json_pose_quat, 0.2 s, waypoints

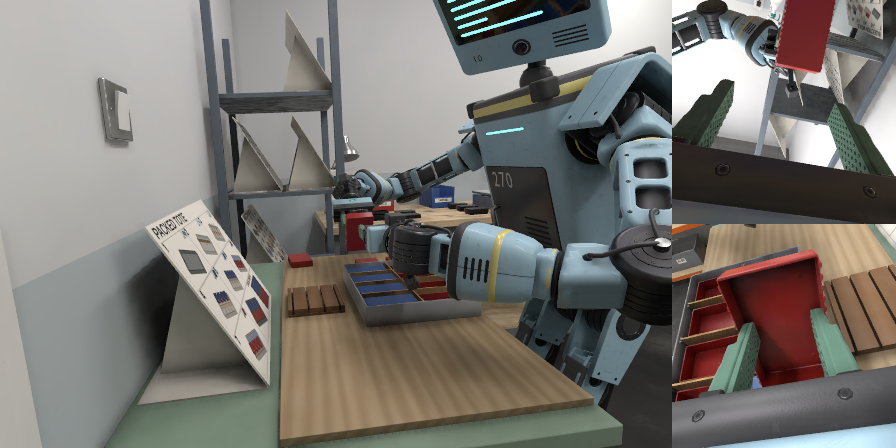R 468 -87 161, -2 90 -44, 100 2 -1, 45. L 440 87 192, 4 -100 0, 100 4 0, 82. Base. Camera 610 909 344, -8 -98 -16, -99 9 -5
{"right": {"position": [0.468, -0.087, 0.161], "rotation": [0.381, -0.597, -0.603, -0.365], "gripper": 0.045}, "left": {"position": [0.440, 0.087, 0.192], "rotation": [0.508, 0.490, 0.509, -0.492], "gripper": 0.082}, "base": [0.000, 0.000, 0.000]}

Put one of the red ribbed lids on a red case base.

{"right": {"position": [0.459, -0.053, 0.170], "rotation": [0.425, -0.566, -0.576, -0.409], "gripper": 0.048}, "left": {"position": [0.440, 0.081, 0.191]}}
